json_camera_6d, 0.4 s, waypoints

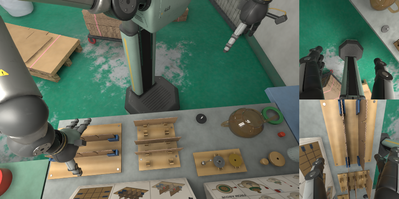R -238 172 518, 0 41 91, -9 -91 41, 126, tips 0 -75 145, 23 100 132, 0 73 147, -23 99 132. L 349 -241 593, 1 49 87, -71 62 -33, 126, tips 0 76 145, 23 -74 147, 0 -74 147, -23 -74 147. Base. Camera 673, -1 -49 -87
{"right": {"position": [-0.238, 0.172, 0.518], "rotation": [-0.996, 0.078, -0.034, -0.085, -0.910, 0.405], "gripper": 0.126, "thumb": [0.000, -0.075, 0.145], "index": [0.023, 0.100, 0.132], "middle": [0.000, 0.073, 0.147], "ring": [-0.023, 0.099, 0.132]}, "left": {"position": [0.349, -0.241, 0.593], "rotation": [0.702, 0.619, -0.352, -0.712, 0.617, -0.335], "gripper": 0.126, "thumb": [0.000, 0.076, 0.145], "index": [0.023, -0.074, 0.147], "middle": [0.000, -0.074, 0.147], "ring": [-0.023, -0.074, 0.147]}, "base": [0.000, 0.000, 0.000]}

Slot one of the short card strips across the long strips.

{"right": {"position": [-0.233, 0.169, 0.519], "rotation": [-0.996, 0.078, -0.034, -0.085, -0.910, 0.405], "gripper": 0.109, "thumb": [0.000, -0.063, 0.145], "index": [0.023, 0.103, 0.129], "middle": [0.000, 0.061, 0.147], "ring": [-0.023, 0.102, 0.129]}, "left": {"position": [0.348, -0.241, 0.593], "rotation": [0.702, 0.619, -0.352, -0.712, 0.616, -0.336], "gripper": 0.126, "thumb": [0.000, 0.076, 0.145], "index": [0.023, -0.074, 0.147], "middle": [0.000, -0.074, 0.147], "ring": [-0.023, -0.074, 0.147]}, "base": [0.000, 0.000, 0.000]}
